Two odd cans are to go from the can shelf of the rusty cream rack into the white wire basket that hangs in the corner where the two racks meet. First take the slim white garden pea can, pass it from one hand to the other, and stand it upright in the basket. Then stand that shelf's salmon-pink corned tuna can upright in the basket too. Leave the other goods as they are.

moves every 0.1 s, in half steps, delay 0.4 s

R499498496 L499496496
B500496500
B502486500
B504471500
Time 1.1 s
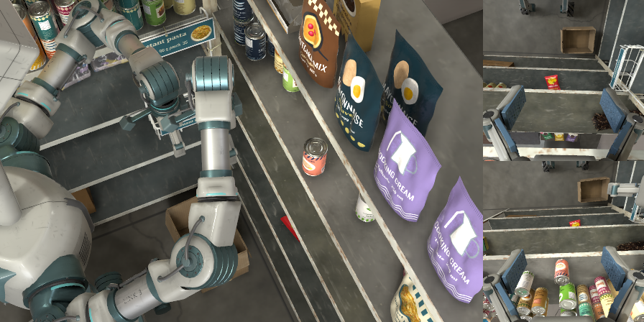C560 R479799434499600501460499592096e473781362 L448847467501600500460500592096e399814527

R505498485 B505458500
L508496482 B506448500
B507441500
B507438500
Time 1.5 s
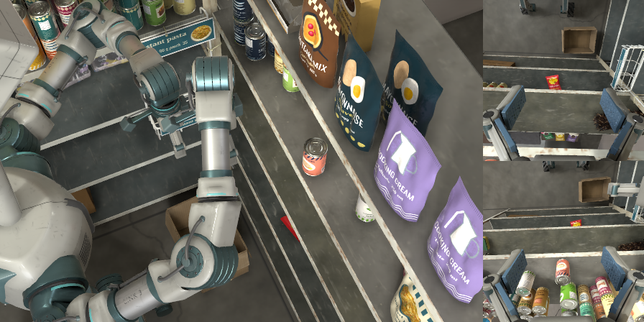C560 R479799433500600500460500592096e475781360 L449847465501600499460501591096e401814525

B506440500
B506446500
B506454500
B505466500
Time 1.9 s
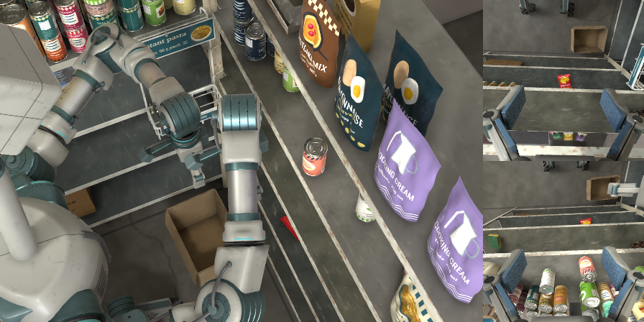C560 R493799410499600501460499592096e486781339 L462847443501600500460500592096e413814505

B503478500
hold
L490498510
hold
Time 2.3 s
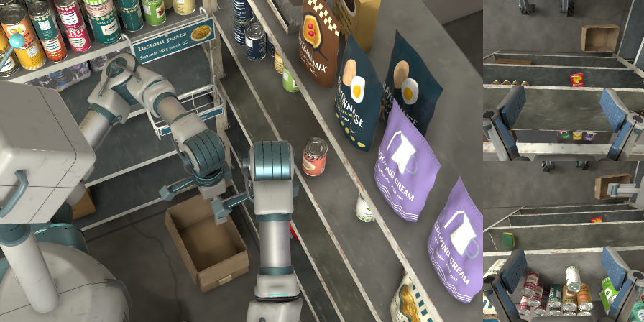C560 R504799389499600501460499592096e497781321 L473847423500600501460500592096e423814486

hold
hold
hold
hold
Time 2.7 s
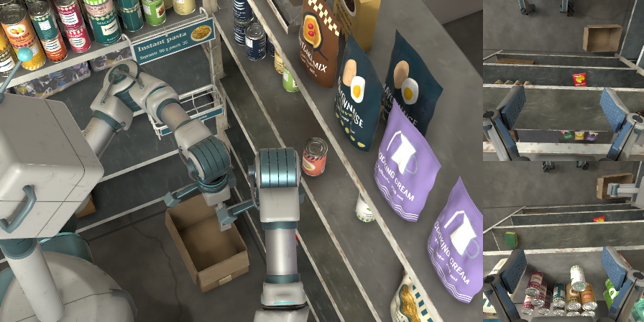C560 R505799388499600501460499592096e499781318 L474847421501600500460500592096e424815482

hold
hold
hold
R497516495500510500500e502500489 L498496500498494502500 B500500500
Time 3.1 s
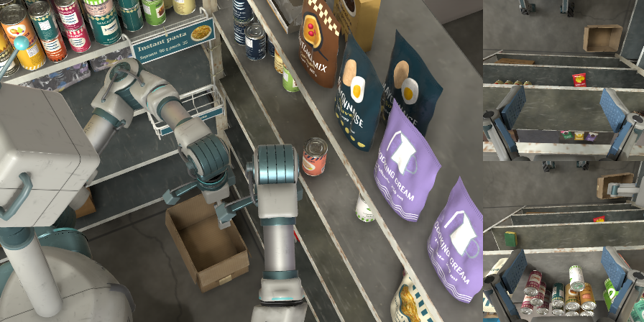C560 R505799388499600500460499592096e500781316 L474847421501600500460501592096e426814481

R493538489500522502500e502496473 L498492500499488504500e498486498
R492564483501536504500e503494460 L498488498497482507500e494474499
R493584477499550504500e513508456 L498484498495476507500e494480499
R492600475499558506500e521524458 L498484500494470510500
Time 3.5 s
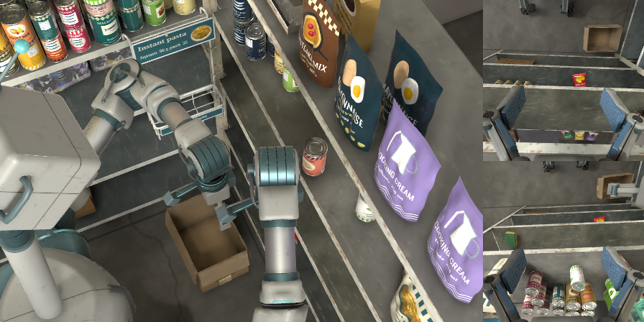C560 R505800388499600501461499592096e500781316 L474847421500600500459500591096e426814481

R493604477500564510500 L499484504492464512500
R495598479503566512500 L499482504492462510500
R498594480505566513500 L498480502490460510500
R500586482507566515500 L496478501488460511500
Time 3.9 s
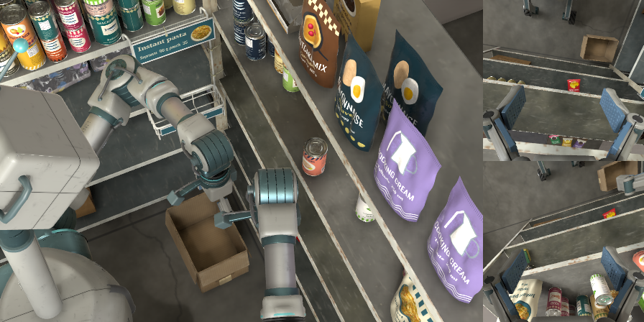C560 R504819384496600500496500600096e502782305 L474844422495600496443500582096e424810481

R503576485510564516500 L498480502488460509500
R506564488512564518500 L499480504490460508500
R510556492516564517500 L499480504487460507500e479496509
R515544495520562516500 L498480502487460505500
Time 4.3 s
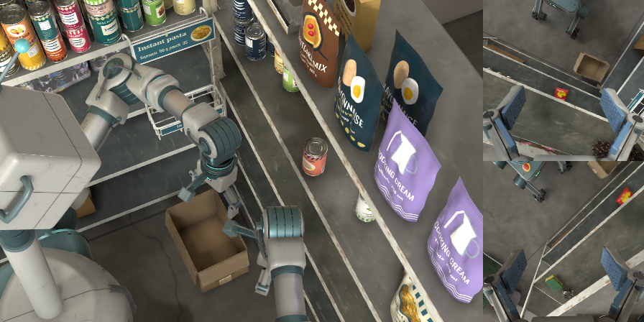C560 R503838380489599505539499592096e506788299 L474841423490599487424500565096e423810481

R518532498524560517500 L498480502487460505500
R525518501528558514500 L498480502485460505500
R532504505533558511500 L499480504484460504500
R535486509537556510500 L499480504486460501500
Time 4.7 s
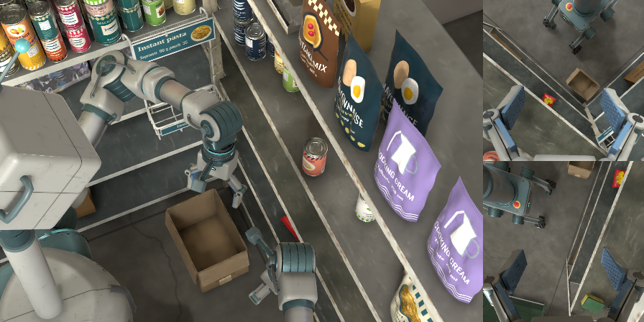C560 R505852379483596522577499564096e509796288 L474838424490596474408501539096e419809483

R540474512541556507500 L498480502485460499500
R544462515544554502500e481502451 L500480502485460499500
R549456516545552498500e481496463 L501482504485462499500
R549452516543550492500 L499482506485462497500
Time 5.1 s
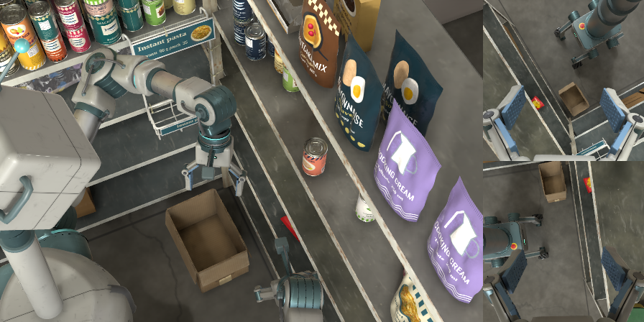C560 R511856380488587548597499524096e509803275 L474834425496592462400500510096e413810486

R544452515541548489500 L499482506485464497500
R545454517538546487500e510534498 L499480504487464495500
R548456520537546483500e525562511 L501480504487464495500
R555464533533540482500e532556534 L501482506486462493500
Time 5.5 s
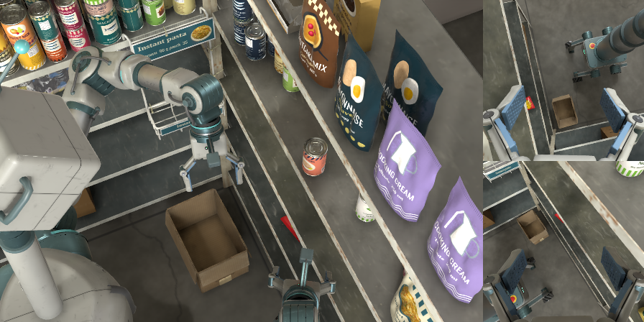C560 R521848383511567573599500484096e505804265 L475830426510588453402500480096e405812488

R559476550526530486500e536542558 L501482506488460492500
R555492561514518491500e534530570 L499480506488460492500
R549504565507508494500e528520572 L501480506488462490500
R545508564e524510568 L501482506490466490500
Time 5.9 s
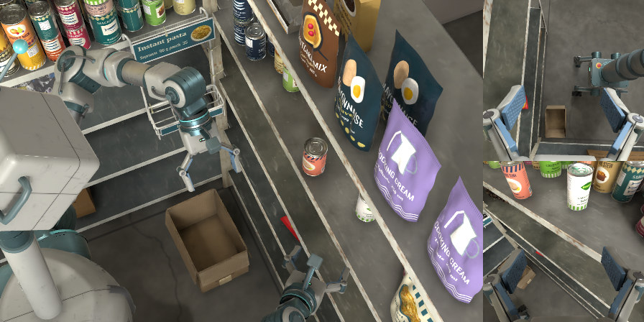C560 R533839388545541579587500451096e508812265 L475826428529581449413500451096e394813491

R543512562e518510570 L499486504492470492500
R539508555e514506560 L500486502494476493500
R530508542 L500490502497482495500
R520502524500502498500 L500492498499490496500
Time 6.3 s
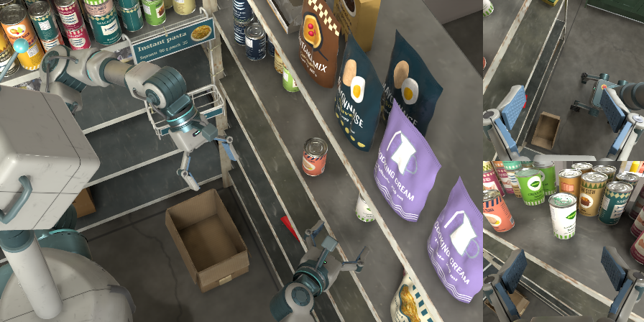C560 R543840400552535578583501444096e512815276 L476823429546575452428500431096e388814491

R508498508
hold
hold
R500498498
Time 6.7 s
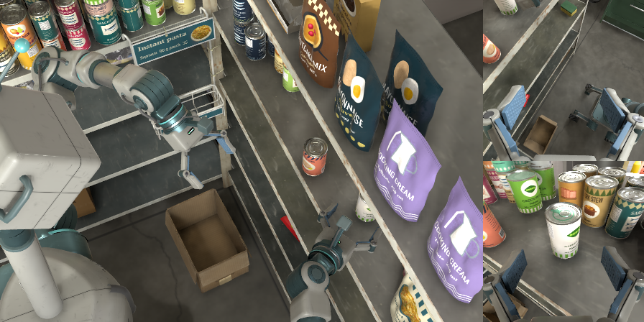C560 R550842412552535578583501444096e515816288 L476821431557571458440500420096e383815491

hold
hold
R499494496 L497494495
hold
hold
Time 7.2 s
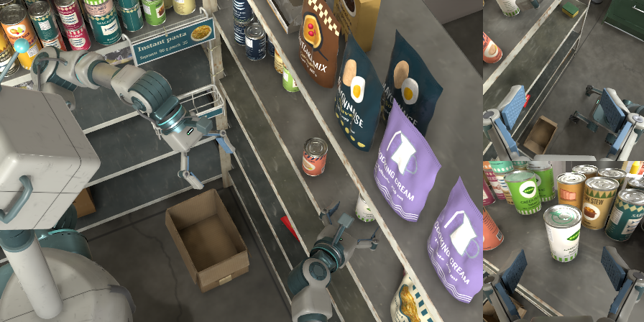C560 R551842412553534578583500444096e516817290 L476821430557571458441500419096e382815491

R497496497
hold
R500498498
R506506507
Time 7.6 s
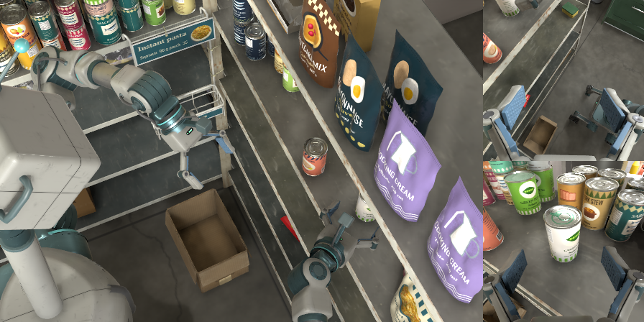C560 R551842412553534578583500444096e516817290 L476821430557571458441500419096e382814491

R512516518
R519524529
R522528534
R522526534
R519520531e502516538
R516514525e500506537
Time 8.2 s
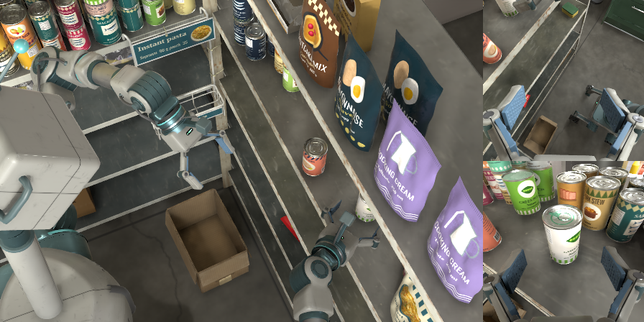C560 R552844414553534578583500444096e516818292 L476821430557571458441500419096e382814491

R512510518
R506502507
hold
R502496498
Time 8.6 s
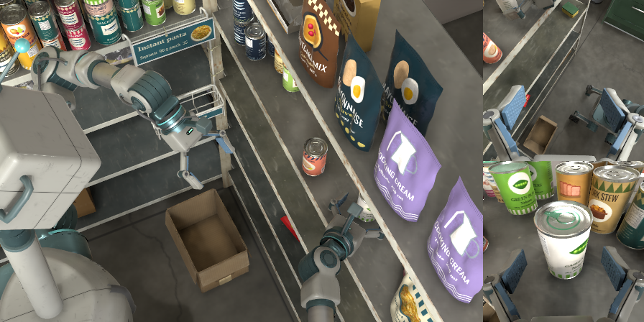C560 R557850422553535578583500444096e517822301 L476821430557571458441500419096e382815491

hold
hold
R497496497
R497496497500500500460
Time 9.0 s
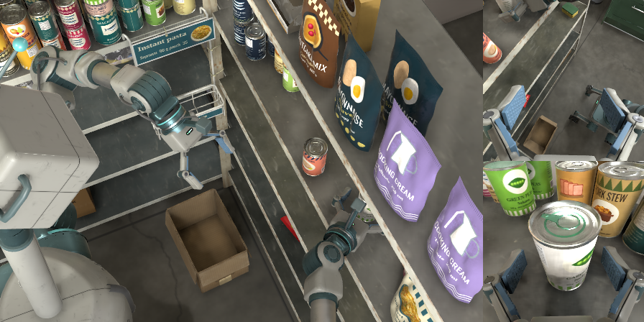C560 R559852425553534578583500444096e517823304 L476821430557571458441500419096e382814491

R499496496500500500460
R499496496500500500460
R499496496500500500460
R497496497500500500460
R498498498502500500460
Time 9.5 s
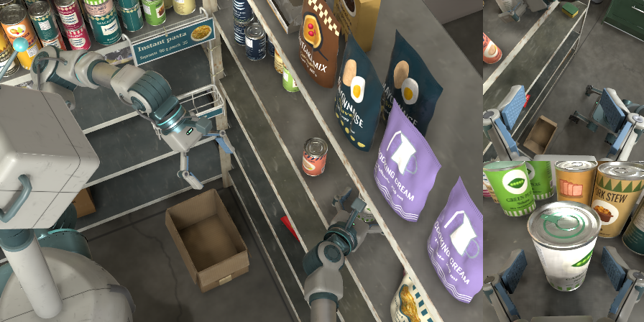C560 R559852425553534578583500444094e517823304 L476821430557571458441500419096e382814491

R498498498502500500490
R499498496500500500490
R499498496500500500490
hold
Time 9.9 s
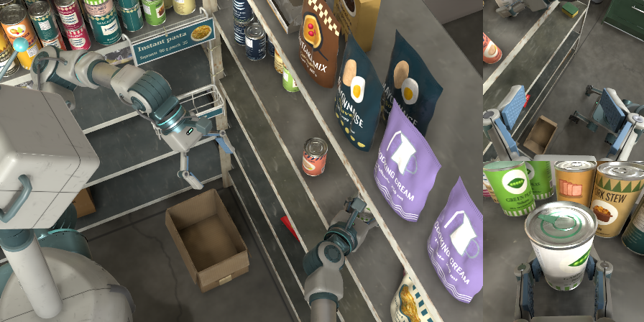C560 R559852425553534577583500444050e517822304 L476821430557571458441500419096e382814491

hold
hold
hold
R500486498
R499474496
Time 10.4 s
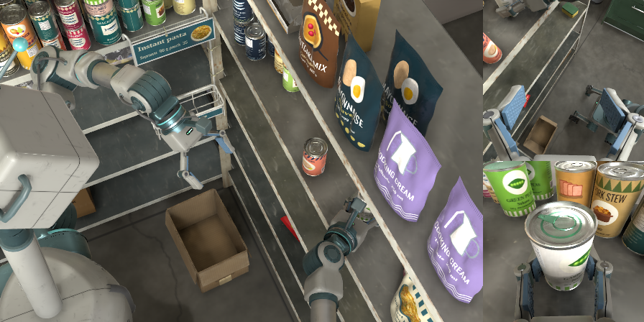C560 R559852425553534578583500444050e517823304 L476821430557571458441500419096e382814491

R497464497
R497466497
R498478498
R498490498
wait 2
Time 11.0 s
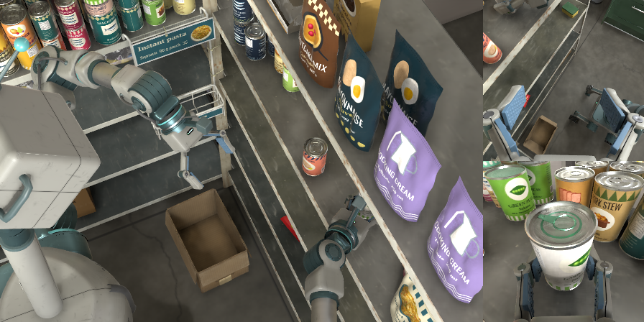C560 R559848425553534578583500444050e517821303 L476821430557571458441500419096e382814491

hold
hold
R499494494
hold
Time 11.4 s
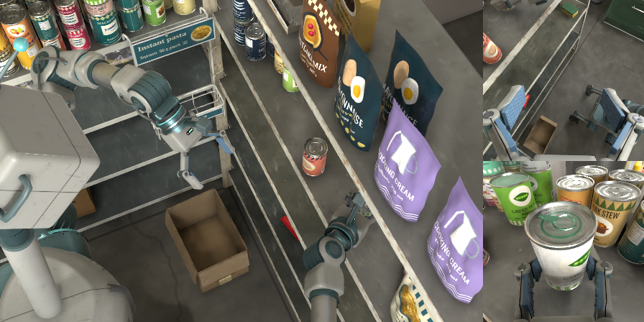C560 R559846425553534578583500444050e517819304 L476821430557571458441500419096e382814491

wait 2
R488496482
R476496464e500494473
R461496443
R451496427
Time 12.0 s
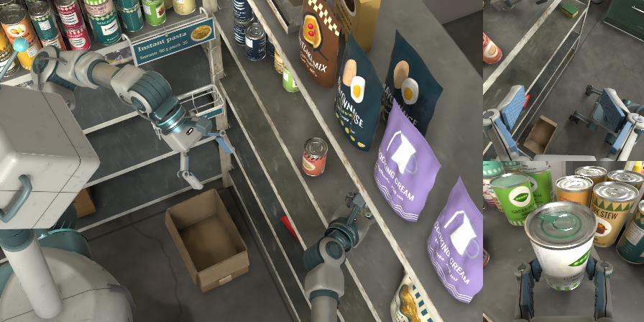C560 R559845425553534578583500444050e517819303 L476821430557571458441500419096e382814491

R444496414
R439498411e487504415
R432500415500496500500e482500418
R428500428498490500500e479496425
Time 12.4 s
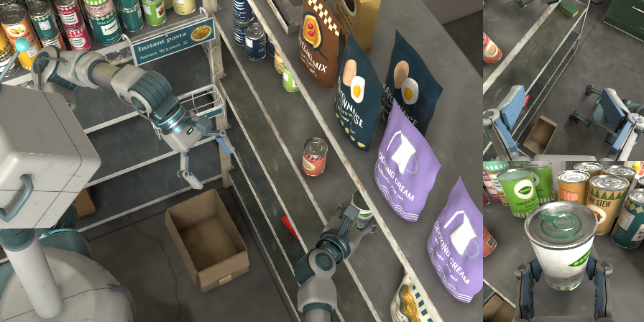C560 R553845416553534578582500443050e516819296 L476821430557571458441500419096e382814491

R430496464498478500500
R434498500498468500500
R442498523500462502500
R443498531500460502500
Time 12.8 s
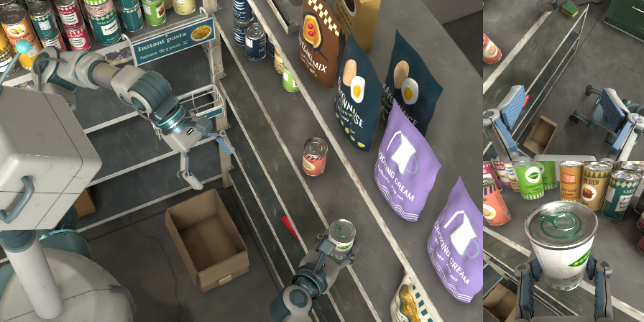C560 R540845398552533579584500445050e514820277 L476821430557571458441500419096e383815491

R444496533500462500500e501468522
R444498533500462500500
R444498533500462500500
R446496533500462500500
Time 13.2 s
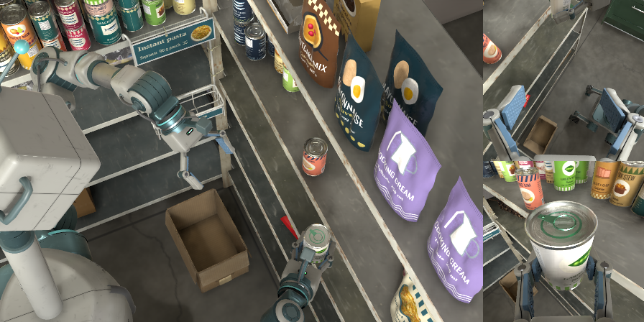C560 R527846399532534588594500466050e511819271 L476821430557571458441500419096e382815491

R443496531498462500500
R443496531500462500500
R445496531500464500500e487430571
R447498528500464500500e487442571
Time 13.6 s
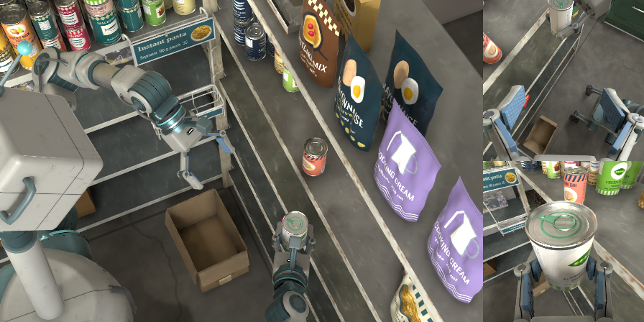C560 R515846406507534594600500493050e511811275 L476821430557571458441500419096e383815491

R445498527498464498500e488456572
R445498529500464498500e490472572
R449496528500464500500e490480572
R452496525500466500500
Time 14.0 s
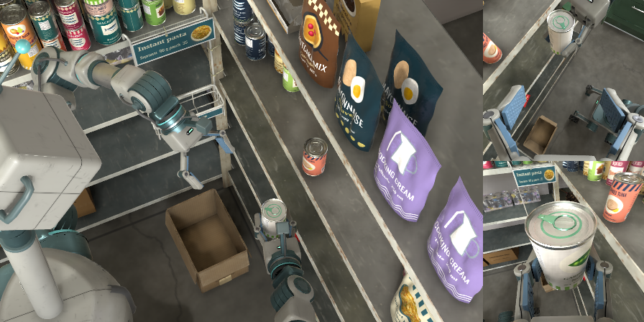C560 R503845413480534592598500521050e509796288 L476821430557571458441500419096e383815491

R463498519500474500500 L499498496
R474496510500484500500
R486496501500492500500
hold
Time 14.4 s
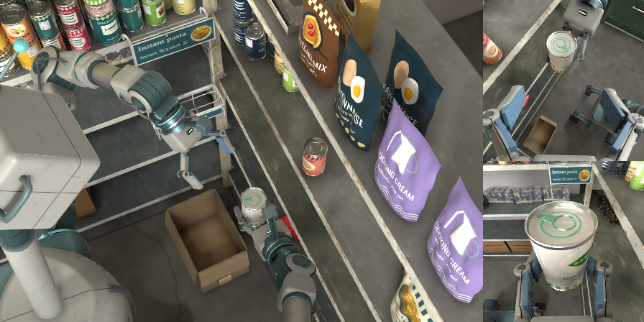C560 R492846420457535583589500546050e506788302 L476821430557571458441500419096e382814491

hold
hold
L512506489
L528514479
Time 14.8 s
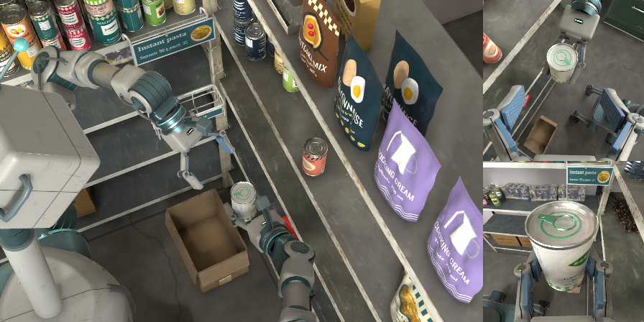C560 R488845422448535578583500556050e505787310 L476821430557571458441500419096e383814491

R500498498 L540522470
L546526467
L542526470
L537524473
L530520477
